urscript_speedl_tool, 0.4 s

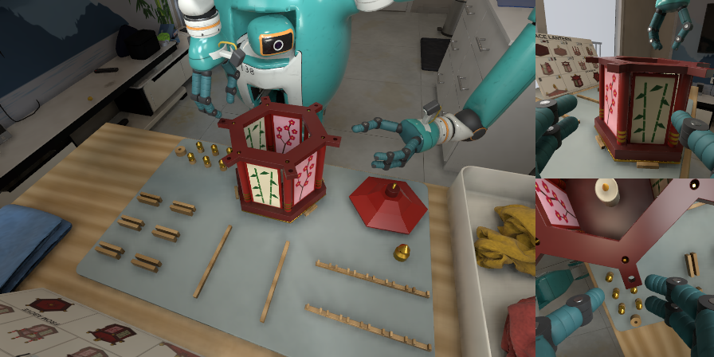R -121 324 516, 1 100 1, -56 1 -83, 38, tips 0 -28 145, 12 27 147, -12 27 147. L 194 405 456, -98 0 -19, -19 0 98, 89, tips 0 54 145, 12 -53 146, -12 -53 147. Base. Camera 1340, -5 74 67, 100 7 0

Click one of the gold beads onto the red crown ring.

speedl(in_tool([-0.072, -0.047, 0.008, -0.01, 0.00, -0.74]), a=5) # right
rq_move(178) # right
set_thumb([0.000, 0.000, 0.000]) # right
set_index([0.000, 0.000, 0.000]) # right
set_middle([0.000, 0.000, 0.000]) # right
speedl(in_tool([0.000, 0.000, 0.000, 0.00, 0.00, 0.00]), a=5) # left
rq_move(74) # left
set_thumb([0.000, 0.000, 0.000]) # left
set_index([0.000, 0.000, 0.000]) # left
set_middle([0.000, 0.000, 0.000]) # left
set_base([0.000, 0.000, 0.000])
